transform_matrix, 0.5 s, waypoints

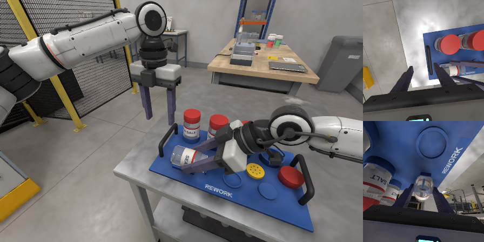R 425 95 39, 3 70 -71, -100 5 0, 63. L 489 223 118, -1 0 -100, -5 -100 0, 70. Base. Camera 152 29 388, 76 27 -60, 34 -94 0
right matrix: -0.037 -0.999 0.030 0.425 -0.713 0.047 0.700 0.095 -0.700 0.004 -0.714 0.039; gripper: 0.063
left matrix: 0.999 -0.045 -0.006 0.489 -0.045 -0.999 0.003 0.223 -0.006 -0.002 -1.000 0.118; gripper: 0.070
base: 0.000 0.000 0.000

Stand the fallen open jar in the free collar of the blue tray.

right matrix: -0.043 -0.999 0.028 0.425 -0.714 0.050 0.699 0.094 -0.699 0.010 -0.715 0.053; gripper: 0.047
left matrix: 0.999 -0.045 -0.005 0.490 -0.045 -0.999 0.006 0.223 -0.005 -0.005 -1.000 0.118
